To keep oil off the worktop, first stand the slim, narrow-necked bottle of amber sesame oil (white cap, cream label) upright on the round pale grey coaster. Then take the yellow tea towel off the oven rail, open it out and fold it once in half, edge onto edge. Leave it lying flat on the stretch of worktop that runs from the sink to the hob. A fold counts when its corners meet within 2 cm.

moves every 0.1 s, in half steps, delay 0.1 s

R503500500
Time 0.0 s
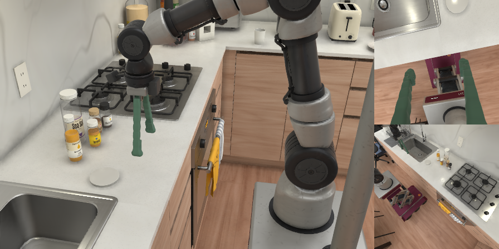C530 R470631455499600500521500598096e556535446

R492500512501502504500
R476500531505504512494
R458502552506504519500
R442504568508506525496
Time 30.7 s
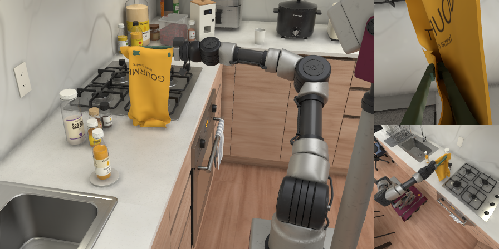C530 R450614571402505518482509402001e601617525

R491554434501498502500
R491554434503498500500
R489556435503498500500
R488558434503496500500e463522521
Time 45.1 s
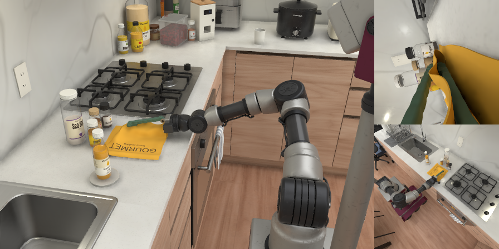C530 R442684567402516514516599498001e590642539

hold
hold
hold
hold
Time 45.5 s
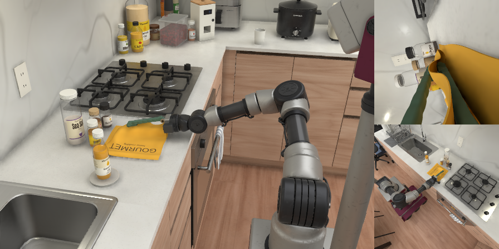C530 R441684567402516514516599498001e590642539

hold
hold
hold
hold
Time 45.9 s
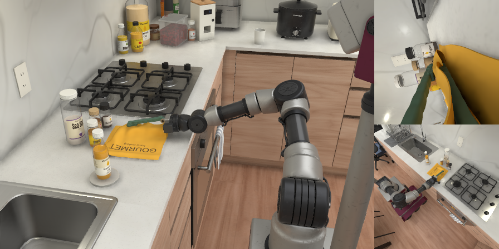C530 R442684567402516514516599498001e590642539

hold
hold
hold
hold
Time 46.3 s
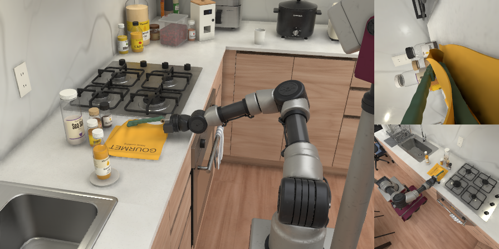C530 R441684567402516514516599498001e590642539

hold
hold
hold
hold
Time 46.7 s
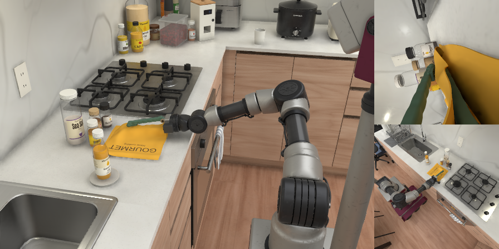C530 R441684567402516514516599498001e590642539

R503498500501498502500
hold
hold
hold
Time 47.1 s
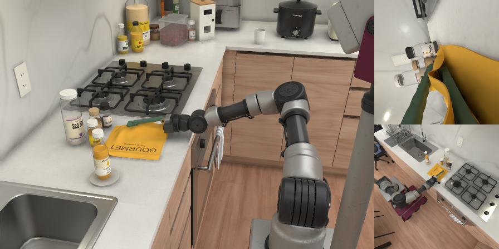C530 R442684567402516514516599499001e591644539

hold
hold
R503498500
hold
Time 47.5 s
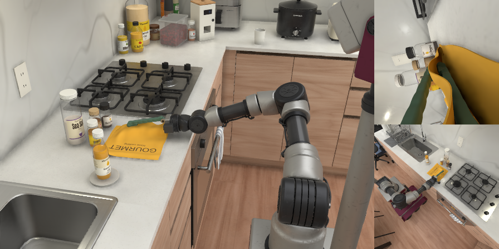C530 R442684567402516514516599499001e591644539

hold
hold
hold
hold
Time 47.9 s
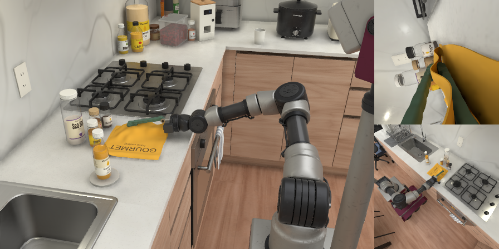C530 R441684567402516514516599499001e591644539

hold
hold
hold
hold
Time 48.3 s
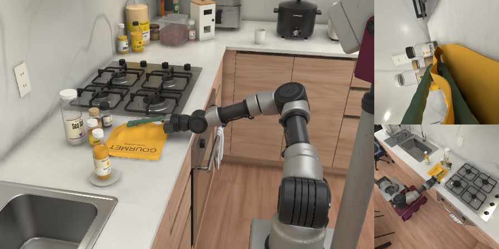C530 R442684567402516514516599499001e591644539

hold
hold
hold
hold
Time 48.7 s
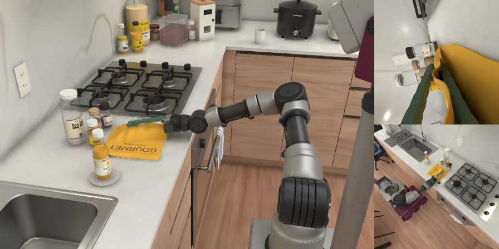C530 R441684567402516514516599499001e591644539

hold
hold
hold
hold
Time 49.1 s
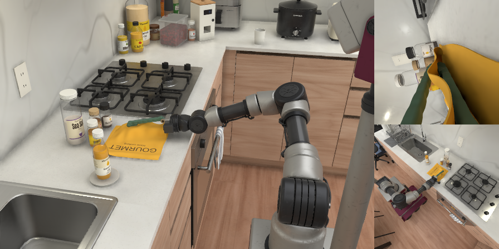C530 R441684567402516514516599499001e591644539

hold
hold
hold
hold
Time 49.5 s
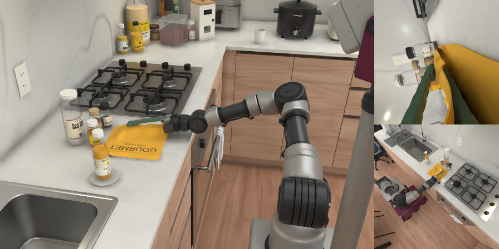C530 R442684567402516514516599499001e591644539

hold
hold
hold
hold
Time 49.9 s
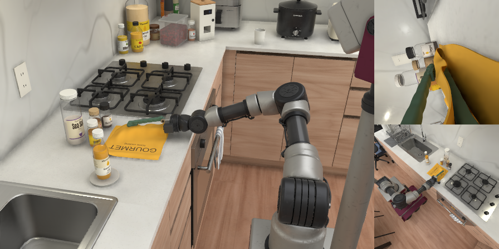C530 R442684567402516514516599499001e591644539

hold
hold
hold
hold
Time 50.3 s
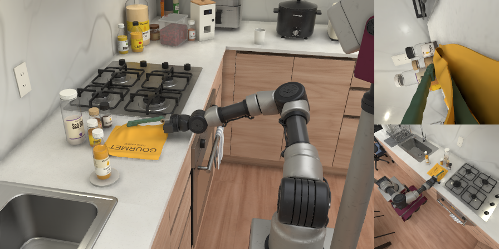C530 R441684567402516514516599499001e591644539

hold
hold
hold
hold
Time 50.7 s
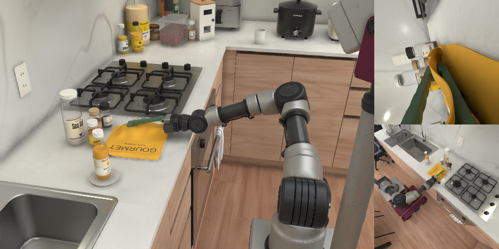C530 R441684567402516514516599499001e591644539

hold
hold
hold
hold
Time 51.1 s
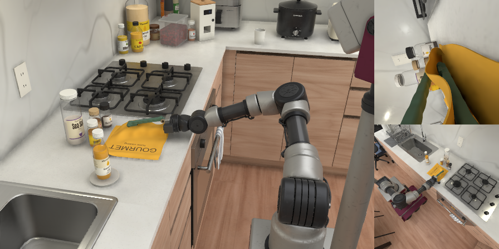C530 R441684567402516514516599499001e591644539

hold
hold
hold
hold
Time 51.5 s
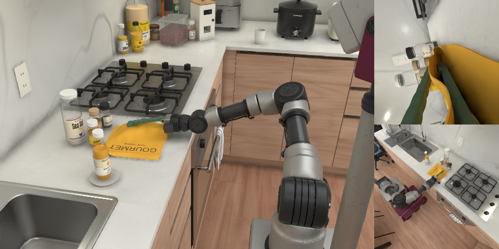C530 R441684567402516514516599499001e591644539

hold
hold
hold
hold
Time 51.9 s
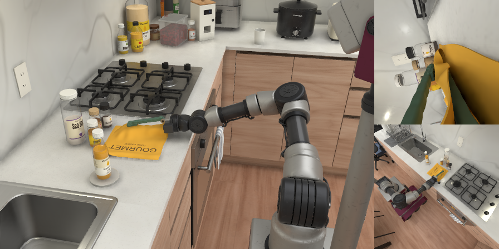C530 R442684567402516514516599499001e591644539

hold
hold
hold
hold
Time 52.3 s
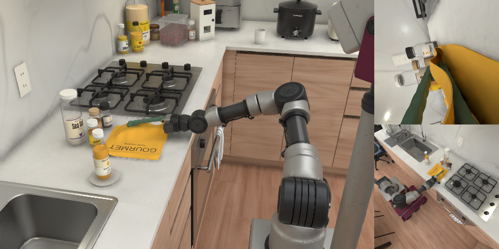C530 R441684567402516514516599499001e591644539

hold
hold
hold
hold
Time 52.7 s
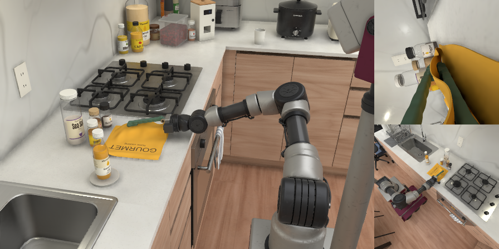C530 R441684567402516514516599499001e591644539

hold
hold
hold
hold
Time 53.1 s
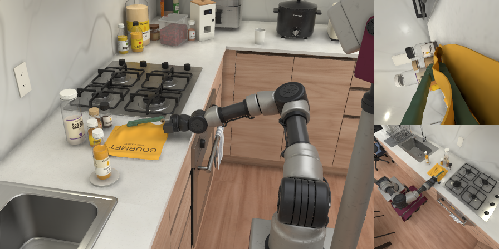C530 R442684567402516514516599499001e591644539

hold
hold
hold
hold
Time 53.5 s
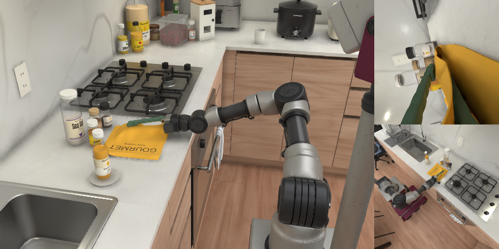C530 R442684567402516514516599499001e591644539

hold
hold
hold
hold
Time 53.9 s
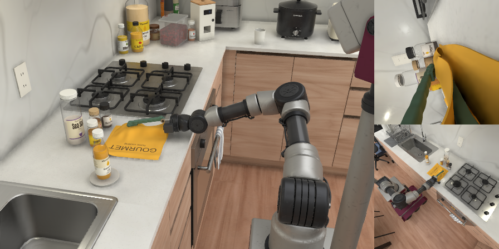C530 R442684567402516514516599499001e591644539

hold
hold
hold
hold
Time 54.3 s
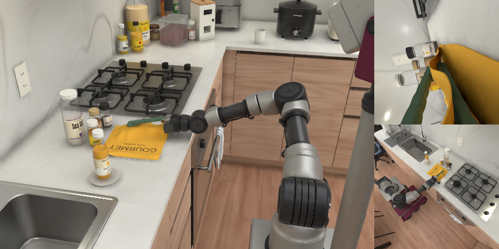C530 R441684567402516514516599499001e591644539

hold
hold
hold
hold
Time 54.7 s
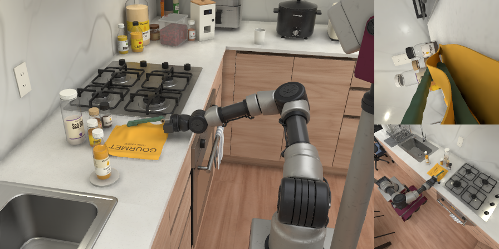C530 R441684567402516514516599499001e591644539

hold
hold
hold
hold
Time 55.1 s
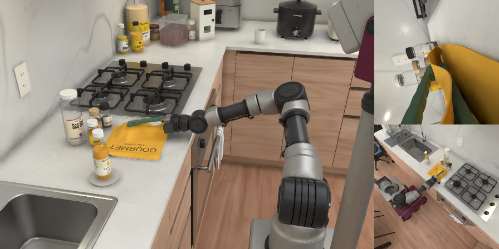C530 R441684567402516514516599499001e591644539

hold
hold
hold
hold
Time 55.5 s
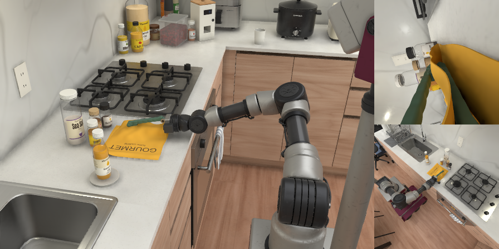C530 R442684567402516514516599499001e591644539

hold
hold
R503480495498500504500
R499460490499500508500
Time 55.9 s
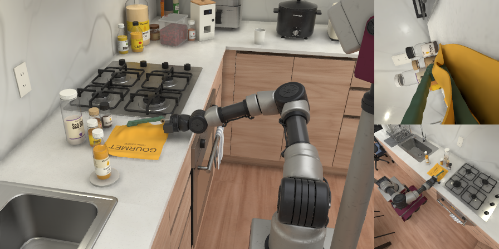C530 R442683567402515514515599498001e591644539

R495456488501500510500
R487464490501500510500
R475478495
R470494502501500504500
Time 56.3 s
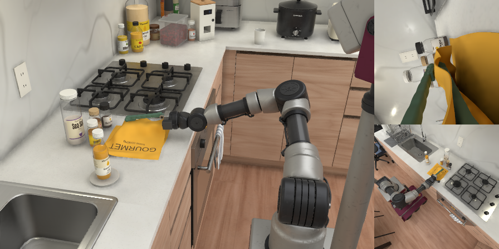C530 R439676565401509514509600499001e589642539

R480510504
R497518508499500498500e460522508
R511520506499500496500e473514505
R518518506500500494500e483514504
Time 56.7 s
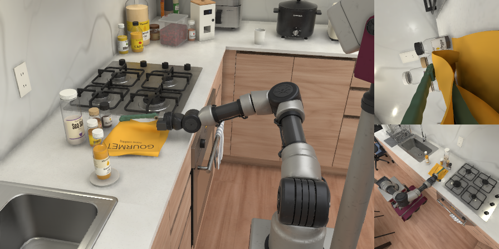C530 R435678566401509513508600499001e586644540

R521518506499500493500e485516505
R521516503499500493500
R523516502499500493500
R523514499
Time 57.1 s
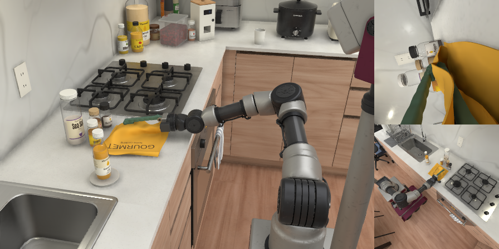C530 R439682567402513514513599499001e589645539

R516508500
R507500499499500498500
hold
hold
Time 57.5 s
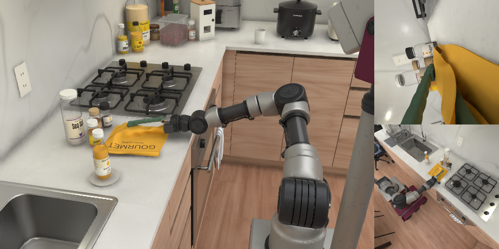C530 R441684567402516513515599497001e591645539

hold
hold
hold
hold
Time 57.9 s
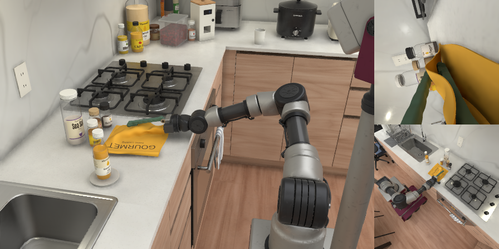C530 R442684567402515513515599497001e591645539

hold
hold
hold
hold
